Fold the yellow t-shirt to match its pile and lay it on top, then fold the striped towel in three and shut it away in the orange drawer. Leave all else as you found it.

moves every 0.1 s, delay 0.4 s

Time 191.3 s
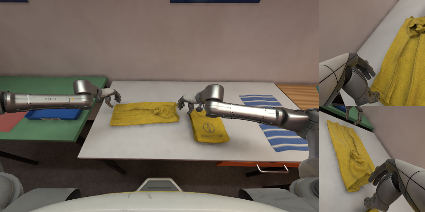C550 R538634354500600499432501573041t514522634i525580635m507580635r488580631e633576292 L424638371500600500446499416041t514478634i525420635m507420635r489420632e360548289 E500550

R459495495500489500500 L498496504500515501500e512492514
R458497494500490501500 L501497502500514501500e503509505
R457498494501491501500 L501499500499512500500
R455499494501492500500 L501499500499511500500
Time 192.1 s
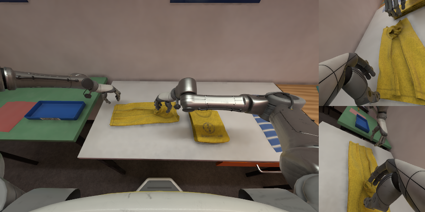C550 R503629350500600500413500549041t514522634i525580635m507580635r488580631e610577312 L421636375500600500416500445041t514478634i525420635m507420635r489420632e367537297 E500550

R452503493501493500500 L501500501500509501500
R452504493500493500500 L501501501500509500500
R453504493500494501500 L501501501500509500500
R454505493501494501500 L501502501499509500500
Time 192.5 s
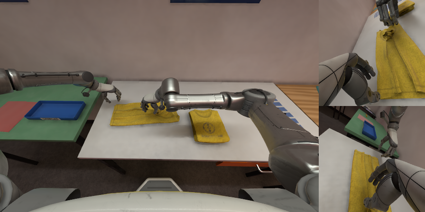C550 R484630347500600500408500539041t514522634i525580635m507580635r488580631e593580320 L421637376500600500409500458041t514478634i525420635m507420635r489420632e367542298 E500550

R455506494501493501500 L501501501500509500500e508508509
R457507495500493501500e457498503 L501501500500509500500
R459508495500493501500e459497501 L501502499500509500500
R462508496501493501500 L502503500500509500500
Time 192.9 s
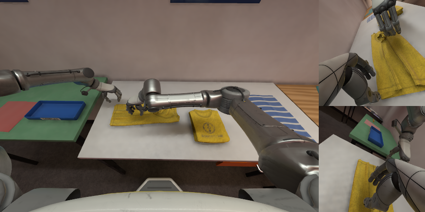C550 R466631345501600499405501530041t514522634i525580635m507580635r488580631e575582325 L421637377500600500405500468041t514478634i525420635m507420635r489420632e369546300 E500550

R465510496501493501500 L501504500500509500500
R467510497501494501500 L501505499500509501500
R471512498501495501500 L501507499500508501500
R478518499500497501500 L501513500
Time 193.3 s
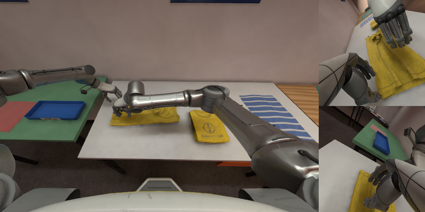C550 R444635343501600499402501520041t514522634i525580635m507580635r488580631e556581326 L422639377501600500401501483041t514478634i525420635m507420635r489420632e371549302 E500550

R484524500 L502519499
R489523500 L501520498
R493517499501500501500 L501515499500500500500
R498509499 L501507499
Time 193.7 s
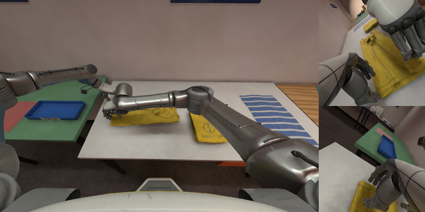C550 R430640342501600500401501510041t514522634i525580635m507580635r488580631e541581324 L422641378500600500400500496041t514478634i525420635m507420635r489420632e374552305 E500550

hold
hold
hold
R500502500 L501502498
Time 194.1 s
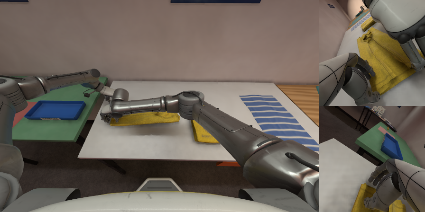C550 R424649342500600499400500509041t514522634i525580635m507580635r488580631e534585321 L422649378500600500400500497041t514478634i525420635m507420635r489420632e376558306 E500550

R499504501 L501504497
R499505501e493496500 L501506497
R500505500e495494501 L501505498
R501505499e496494501 L501505498
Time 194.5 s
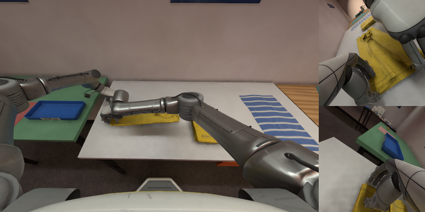C550 R424650342500600500400500509041t514522634i525580635m507580635r488580631e534586320 L422650378500600500400500497041t514478634i525420635m507420635r489420632e376559306 E500550

R502505498e496495501 L501505498
hold
hold
R501502499t500499500 L500502499
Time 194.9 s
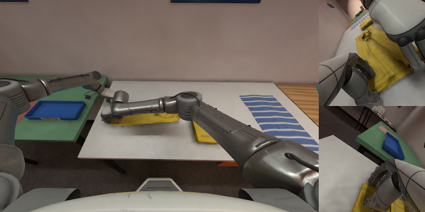C550 R423652343500600500400500509041t514522634i525580635m507580635r488580631e532585320 L422652377500600500400500497041t514478634i525420635m507420635r489420632e377560306 E500550

hold
Rt500501500i500499500m500498500r500499500 Lt500498500i500501500m500501501r500502500
R503502499m500499500r500496500 L502502499t500496499m500500501r500505500
R504501499t500508499i500496500m500498500r500494500 L503501499t501488498i500506499m500502500r500506500
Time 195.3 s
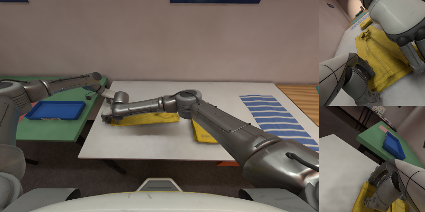C550 R423654343500600500400500509040t514523634i525580635m507580635r488580631e532583321 L422654377501600500400501497041t514478634i525421635m507421635r489420632e377561306 E500550

R505501499t501516497i499492499m500496499 L504501499t502481496i499510498m500504499
R505502499t501519496i499489498m500494499r500497500 L504501499t501481496i499510498m500504499r500503500
R505501498t501517496i499490498m500494499r500497500 L504501498t501486496i499509498m500504499r500503500
R504500498t500511497i500493498m500494499r500496500 L504500498t500492498i500507499m500504500r500504500e505500506
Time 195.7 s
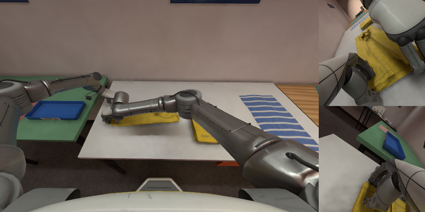C550 R424654343500600500400500509038t514524634i525579635m507578635r488578631e532583321 L422654378501600500400501497036t514475634i525422635m506423635r489423632e377561307 E500550

R504500498t499508498i500494499m500495499r500495500 L504500499t499495499m500504500r500504500
R505499498t499505498m500495499r500496500 L504500499t499496499i500504499r500504500
R505499498t499505499i500496500r500496500 L504500498t499495499i500505500m500503500r500504500
R505500499t499505499i500496499m500496500r500497500 L504500498t499495498m500503500
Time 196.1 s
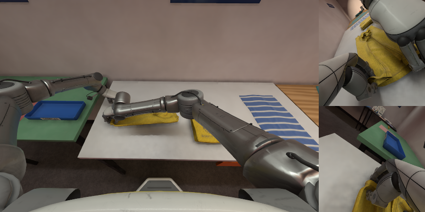C550 R425654343500600500400500509012t517542630i524568633m507572634r488573631e534584322 L424654377501600500400501497009t518456630i524432633m506429633r489428632e377561307 E500550

R505500499t499505499i500495499r500497500 L505500499t499494498r500502500
R505499499t499506499i499495499m499496500r500497500 L505500499t500493498i499505499m500503500r500503500
R505499499t499506498i499494499r500497500 L505500499t500492498
R504500499t500507498m500496499r500497500 L504500499t500492497i499506498m500503500
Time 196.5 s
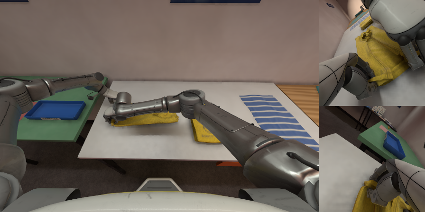C550 R427654343500600500400500509004t518545630i524564633m507567633r488568631e536584322 L425654377500600500400500497004t518455630i524436633m506433633r489433632e378560307 E500550

R503500499t500508497i499493498m500495499r500497500 L503501499t500491497m500503500r500502500
Rt500508497 L502501499t500491497i500507498
Rt500509497r500498500 Lt500491497m500503499
Rt500509497i500492498m500495498 Lt500490497m500503499r500501500
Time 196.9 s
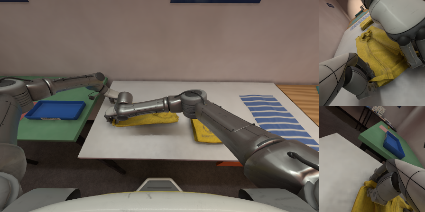C550 R428654343500600500400500509002t518546631i524564634m506566634r488565631e537584322 L427654377500600500400500497002t518455631i524437634m506435634r489436632e378560308 E500550

Rt500509497r500498500 Lt500490496i499507498m500504499r500502500
Rt500510496 Lt500490496
Rt500510496i499492497m500495498 Lt500489496i499508498
Rt500510496 Lt500489496
Rt500510496 Lt500489496m500504499
Rt500510496 Lt500488496i499508497r500501500
Rt500510496r500499500 Lt501488496
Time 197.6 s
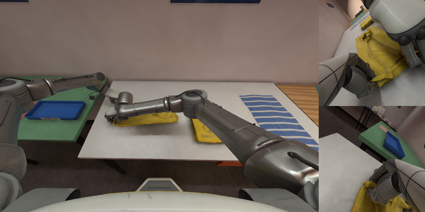C550 R429654343500600500400500509001t518546631i525563634m507565635r488561632e538584323 L427654378500600500400500497001t518455632i524438634m506436634r489439632e378560308 E500550

R501498499t500510496 L501499498t501488495m500504498
R501494499t500510496 L501496498t501487495i499509497m500505498r500501500
R501490498t500511496 L501491498t501488495
R502486498t500511496m500495498 L502487498t501488495
R503484498t500511496 L502483498t501488495
R503482498t500511496i499492497r500499500 L504482499t501488495
R504481498t500511496 L506481500t501488495
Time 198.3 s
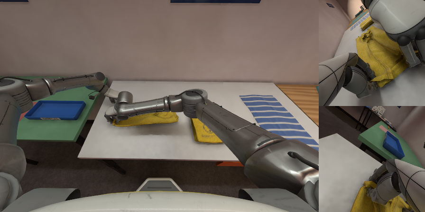C550 R429652343500600500400500509001t518546631i525563634m507564635r488561632e538584323 L427653377500600500400500497000t518454632i525438635m507438634r489441632e378560307 E500550

R507482499t500511496m499495498 L507482500t501488495e502490503
R509485500t500511496 L507484500t501488495e504490505
R508486499t500511495i499491497 L508486500t501488495e503494503
R506489499t500511495 L507489500t501488495e504498504
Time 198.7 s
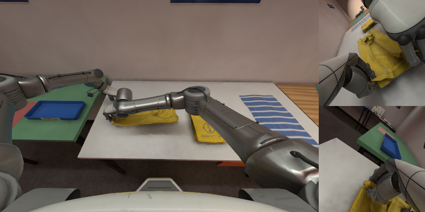C550 R429647342500600500400500509001t518546632i525563634m507564635r488560632e540581324 L428647377500600500400500497000t518454632i525438635m507438634r489441632e376556307 E500550

R505493499t500511495m500495498 L505492500t501488495
R503496500t500511496 Lt501488495
R502498499t500511496i498492497 L502498499t501488495
Rt500511496 Lt501488495
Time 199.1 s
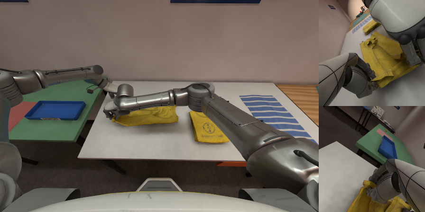C550 R432640342500600500400500509001t518546632i525562634m506564634r489560632e543578326 L431641377500600500400500497000t518454632i525438635m507438634r489441632e376552307 E500550

Rt500512495m500495498r500499500 Lt501488495
Rt500512495i499491497 Lt501488495
R501498499t500512495 Lt501488495
R503495499t500512495 L503495499t501488495
R506491499t500512496 L505490499t501488495
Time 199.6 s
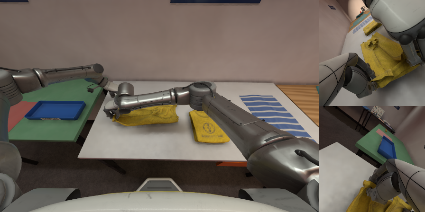C550 R433639342500600500400500509001t518546632i525562634m506563634r489560632e544577327 L431639378500600500400500497000t518454632i525438635m507438634r489441632e377551307 E500550

R509485499500499500500t500512496 L509484499t501488495
R512481500t501512495m500494498 L512481499t501488495
R516478499500498500500t501512495r500499499 L515477500t501488495
R519477500t501512495e516482507 L517476500500499500500t501488495
R520478500500498500500t501512495 L519478500t501488495
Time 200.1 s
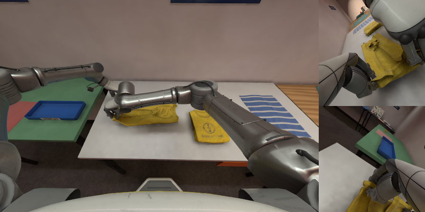C550 R434637342500600500400500509001t518546632i525562635m506563635r489559632e546576327 L433637378500600500400500497000t518454632i525438635m507438634r489441632e377550307 E500550

R520480500t501512495 L520480500t501488495
R522482500t501512495 L522482500t501488495e510490508
R524484501t501512495 L524483500t501488495
R526485501t501512495 L526484501t501488495
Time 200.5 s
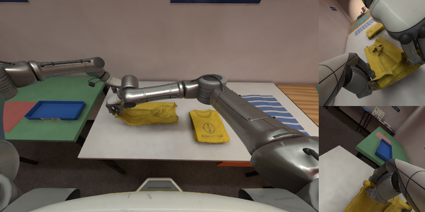C550 R441628343500600500400500507000t518546632i525562635m506563635r489558631e552570330 L439628378500600500400500496000t518454632i525438635m507438634r489441632e377545308 E500550

R527485501t501512495 L527486501t501488495
R528486501t501512495 L528486501t501488495
R529488501t501512495 L529487500t501488495
R529489500t501512495 L530488500t501488495e518493513
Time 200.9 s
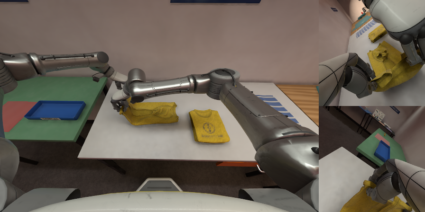C550 R448621343500600501400500506000t518546632i525562635m506563635r489558631e561565331 L446622379500600500400500496000t518454632i525438635m507438634r489441632e380540310 E500550

R529490500t501512495 L530489501t501488495
R530491501t501512495 L531490501t501488495
R530493501t501512495 L530493501t501488495
R529496501t501512495 L529496500t501488495
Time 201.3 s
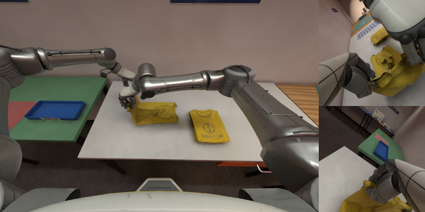C550 R461616344500600500400500506000t518546632i525562635m506563635r489558631e572562331 L459616380500600500400500496000t518454632i525438635m507438634r489441632e384538314 E500550

R529498501t501512495 L529498501t501488495
R530501501t501512495 L529500501t501488495e522500512
R530503501500500501500t501512495 L530502501t501488495
R530504501t501512495 L530504500t501488495
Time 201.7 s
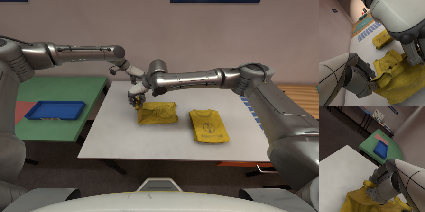C550 R473612345499600501400499506000t518546632i525562635m506563635r489558631e583559329 L471612381500600500400500496000t518454632i525438635m507438634r489441632e391535318 E500550

R530506501499500501500t501512495e525498489 L530506501t501488495
R530508501500500501500t501512495 L530507501t501488495
R529509501500500501500t501512495 L530508501t501488495
R529510501500500501500t501512495 L528510500t501488495
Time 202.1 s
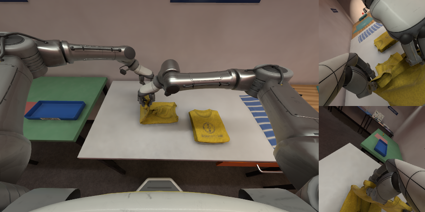C550 R485613346498600501400498506000t518546632i525562635m506563635r489558631e595558325 L483613381500600500400500496000t518454632i525438635m507438634r489441632e399535323 E500550

R527510501t501512495 L527511500t501488495
R526512500499500501500t501512495 L525511500t501488495e525508508
R524512500500500501500t501512495 L524511500t501488495
R522514500500500502500t501512495 L521513501501499500500t501488495
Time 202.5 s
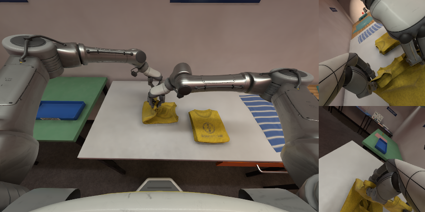C550 R497617347497600500400497506000t518546632i525562635m506563635r489558631e606558320 L496617382500600499400500496000t518454632i525438635m507438634r489441632e408537327 E500550

R520517500500500502500t501512495 L520517500t501488495
R519520501500500502500t501512495 L518519500t501488495
R517522500500500502500t501512495 L517522499t501487495
R515522500t501512495 L514522499t501487495
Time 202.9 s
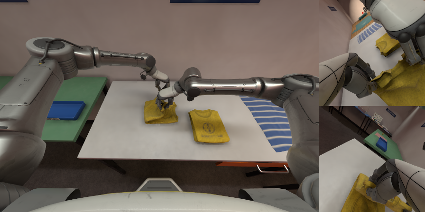C550 R508622348495600501400495506000t518546632i525562635m506563635r489558631e614560314 L506622383500600500400500496000t518454632i525438635m507438634r489441632e418540330 E500550

R512520499500500501500t501512495 L512519500t501487495
R508515499t501512495 L508515500t501487495r500501500
R505511499501500501500t501512495 L505510498t501487495e511508501
Rt501512495 L502504499t501487495
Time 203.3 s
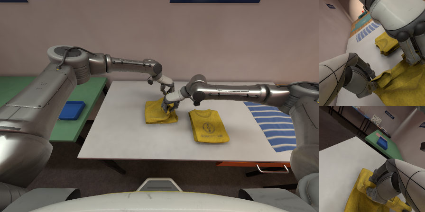C550 R515629348491600500401491506000t518546632i525562635m506563635r489558631e620564309 L513630383500600500400500495000t518454632i525438635m507438634r489441632e425547332 E500550

R500501499t501512495 Lt501487495i498510497m499504499
Rt501512495 Lt501487495
Rt501512495 Lt501487495
Rt501512495 Lt501486494i499511496m500505498r500501500
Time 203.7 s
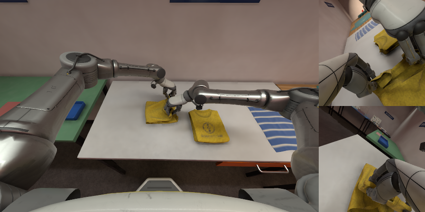C550 R519637348490599501401490506000t518546632i525562635m506563635r489558631e622567306 L517637384500600500400500495000t518454632i525438635m507438634r489442632e430551332 E500550

Rt501512495 L499499498t501486494
R498499498t501512495 Lt501486494
R497499498t501512495 Lt501486494
Rt501512495 L499499499t501486494
Rt501512495 Lt501486494
Rt501512495 Lt501486494
Rt501512495 Lt501486494
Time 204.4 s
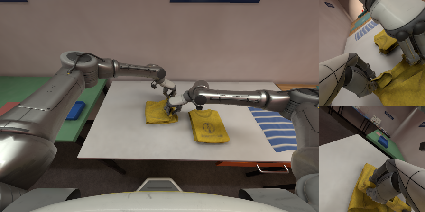C550 R519637349490599501401490506000t518546632i525562635m506563635r489558631e622568305 L517637384500600500400500495000t518454632i525438635m506438634r489443632e431551333 E500550

R499500499t501512495 Lt501486494
R500501499t501512495 L500501498t501486494
R501504499t501512495 L501503499t501486494
R503506498t501512495 L501506499t501486494
R503508498t501512495 L502507499t501486494
R503509498t501512495 L502509499t501486494
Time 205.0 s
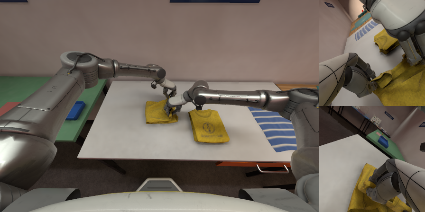C550 R519637348490599501401490506000t518546632i525562635m506563635r489558631e622568306 L517637384500600500400500495000t518454632i525438635m506438635r489443632e431551333 E500550

R503510498t501512495 L502510498t501486494
R503510498t501512495e498503501 L502511498t501486494
R503510498t501512495 L502510499t501486494
R502510499t501512495 L502510499t501486494
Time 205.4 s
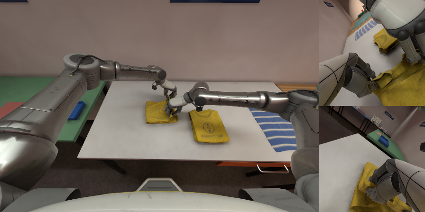C550 R520640348490599501401490506000t518546632i525562635m506563635r489558631e622569305 L518640384500600500400500495000t518454632i525438635m506438635r489443632e432553333 E500550

R502510499t501512495 L501509498t501486494
R501508498t501512495 L501509498t501486494
R500506498t501512495 L500507499t501486494
R500504498t501512495 L500505499t501486494
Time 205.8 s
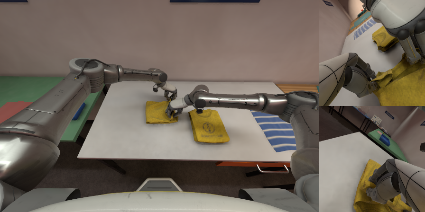C550 R522644348490599501401490506000t518546632i525562635m506563635r489558631e623570304 L519644384500600500400500495000t518454632i525438635m506438635r489443632e434557332 E500550

R500502498t501512495 L500502499t501486494
Rt501512495 Lt501486494
R499500499t501512495 Lt501486494
Rt501512495 Lt501486494
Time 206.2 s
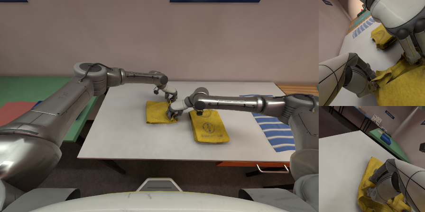C550 R522648348490599501401490506000t518546632i525562635m506563635r489558631e622572304 L520648384500600500400500495000t518454632i525438635m506438635r489443632e436561332 E500550

Rt501512495 Lt501486494
Rt501512495 Lt501486494
Rt501512495 Lt501486494
Rt501512495 L497499498t501486494
Rt501512495 Lt501486494
Rt501512495 Lt501486494
Rt501512495 Lt501486494
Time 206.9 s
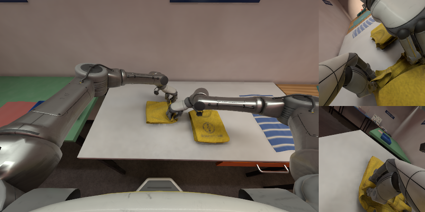C550 R523649348490599501401490506000t518546632i525562635m506563635r489558631e622573303 L520649384500600500400500495000t518454632i525438635m506438635r489443632e436561332 E500550

Rt501512495 Lt501486494
Rt501512495 Lt501486494
Rt501512495 Lt501486494
Rt501512495 Lt501486494
Rt501512495 Lt501486494
R500499499t501512495 L500499499t501487495i498510496
R501499498t501512496 L501499499t500494498i499506498m500503499r500498500
R502499498t500510496i498492497m500495498 L502499499t499505501i500499500m500498500r500493500
R503499498t499503499i499496499m500498499r500503500 L503499499t498509502i500497500m500497501r500492500
R503499499t498493501i500501500m500502500r500507500 L503499498t498510502m500497501
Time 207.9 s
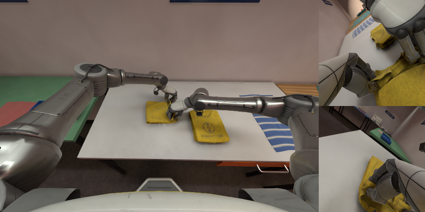C550 R523649348490599501401490506000t518546632i525562635m506563635r489558631e622573303 L520649384500600500400500495000t518454632i525438635m506438635r489443632e436561332 E500550

R503499499t498488502i501506500m500505500r500509500 L503499498t498512501i500494500m500495500r500494500
R503499499i501504501m500503501r500505500 L503499499t499507500i500498500m500498500r500498500
R502499498t498491501i500506500m500505500r500505500 L503499499t499506500i500495500m500495500r500496500
R502499499t499496500i500502500m500502500r500502500 L503499498t500501500i500499500m500498500r500498500
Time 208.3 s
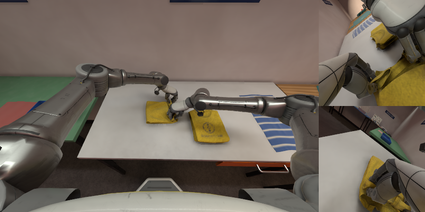C550 R524649348490599501401490506001t518545632i524562635m507563635r488560631e623572303 L521649384500600500400500495007t517460634i525437635m506436635r489436631e437561332 E500550

R503499499t499495500i500505500m500505500r500505500 L503499499t500502500i500495500m500495500r500495500e509501500
R503499499t500499500i500502500m500502500r500502500 L502499499i500497500m500497500r500497500
R503499499t499496500i500505500m500505500r500505500 L503498499t499504500i500494500m500494500r500495500
R503499499t500498500i500502500m500502500r500503500 L503498498t500502500i500498500m500498500r500498500
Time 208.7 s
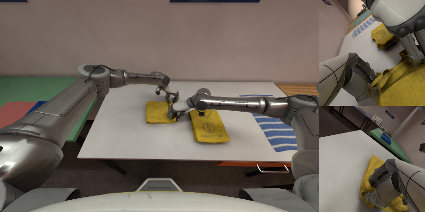C550 R525649348490599501401490506018t516533634i525568635m507568635r488568631e624572302 L523650384500600500400500495021t515469634i525432635m506432635r489432632e438562332 E500550

R503499498t499495500i500505500m500505500r500506500 L503498498t499504500i500496500m500496500r500495500
Rt499493500i500507500m500507500r500507500 L502499499t499506500i500494500m500494500r500493500
R500499499t499493500i500507500m500507500r500507500 Lt499507500i500493500m500493500
hold
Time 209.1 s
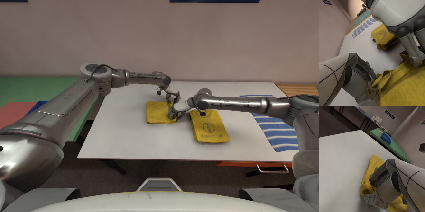C550 R527649348490599501401490506026t515529634i525572635m507572635r488573631e625572301 L524650384500600500400500495028t515472634i525427635m506427635r489427632e440562332 E500550

R499499499
hold
hold
hold
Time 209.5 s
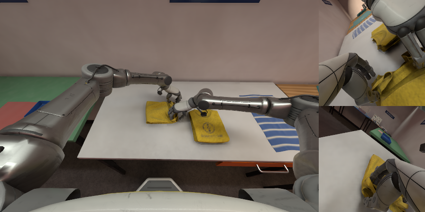C550 R528649348490599501401490506041t514522634i525580635m507580635r488580631e626571301 L525650384500600500400500495041t514478634i525420635m506420635r489420632e441562332 E500550

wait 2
R503499499 L503498498
R508498500 L508497499
R513496501 L514496499
R517494500 L519494499
R519490499 L521491499
R519485499500501500500 L520487498500498500500
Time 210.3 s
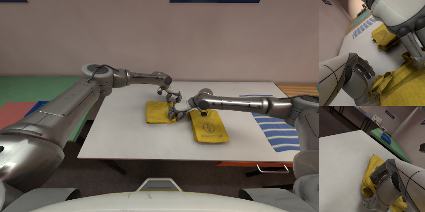C550 R529649348490599501401490506043t514521634i525580635m507581635r488581631e626571301 L526650384500600500400500495044t514479634i525419635m506419635r489419632e442562332 E500550

R513481498500503500500 L511483498500494500500e508485501
R507479497499505500500 L501480497501491500500
R503478497499506500500 L495477497501489500500
R502479497500507500500t500499500i500501500m500501500 L494478496500489499500
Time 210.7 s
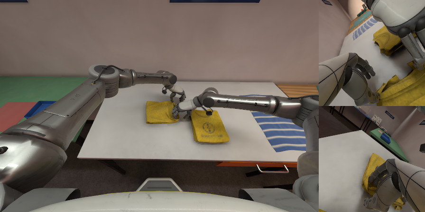C550 R536647348490599501401490506043t514521634i525580635m507581635r488581631e630568297 L533648384500600500400500495044t514479634i525419635m506419635r489419632e448562332 E500550

R502483497500506500500e505489496 L494481497500489499500
R503488498500504499500r500501500e503491498 L492486497500489500500r500499500
R503491499500503499500t500499500i500501500m500501500e502493499 L490488497500489500500
R503492499500503499500t500498500i500502500m500501500r500502500 L487489497500489500500t500501500i500499500e509464497
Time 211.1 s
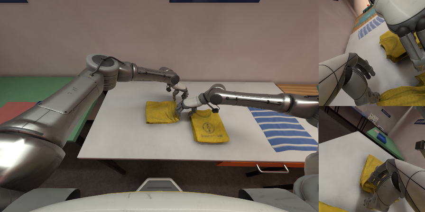C550 R540639348489599501401489512043t514521634i525580635m507581635r488581631e634562294 L536640384499600500401499484044t514479634i525419635m506419635r489419632e448552333 E500550

R502491499500503499500m500502500 L485490496500489500500e521458494
R503491499500503499500t500498500 L484491495499490500500m500499500r500499500
R503493499500503499500t500498500i500501500r500501500 L480491495499489500500e549454481
R502493499499503499500i500501500m500501500r500502500 L476491496500489500500e548461479
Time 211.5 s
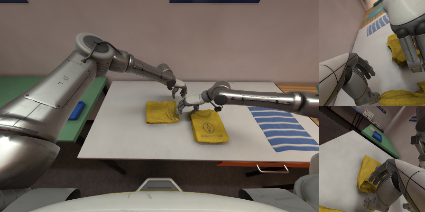C550 R541634348490599502402490519044t514521634i525581635m507581635r488582631e636558292 L533635384500600500405500470044t514479634i525419635m506419635r489419632e447537333 E500550

R503493499t500498500i500502500m500502500 L473490498501488501500e529474484
R502494500500502499500 L470494497500489501500t500501500i500499500m500499500r500499500e510485492
R501494501500503499500t500498500i500502500r500502500 L467494498500489501500e501487495
R501495500500503499500m500501500 L465494498500489501500e495489497
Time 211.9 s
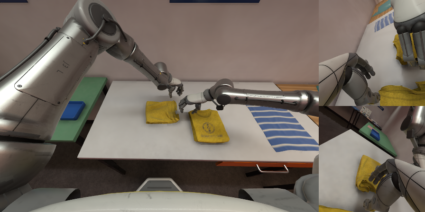C550 R543630348492600502403491523048t513518634i525583635m507583635r488584631e638556290 L526631383501600499411500454045t514480634i525418635m506418635r489418632e461517328 E500550

R502496500500503499500t500498500i500502500m500502500 L464496497499489501500e489491499
R502496501500503499500r500501500 L464496496499489501500t500501500i500499500e483492501
R502496501500503499500t500498500i500502500r500502500 L461497497500489501500e478493503
R501497501m500501500 L459497498500490501500m500499500r500499500e475494504
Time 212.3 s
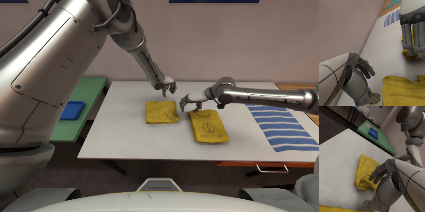C550 R544628348493600502404492527052t513517634i525585635m507585635r488585631e638554290 L514627383501600500420501440047t513481634i525418635m506417635r489417632e469506322 E500550

R501497501500502499500m500501500 L461498498499491501500e474496504
R501498501500502499500t500499500i500501500m500501500r500501500 L465498499498493500500
R501499501500502500500m500501500 L473499499498495499500
R500499501 L480499499499497499500
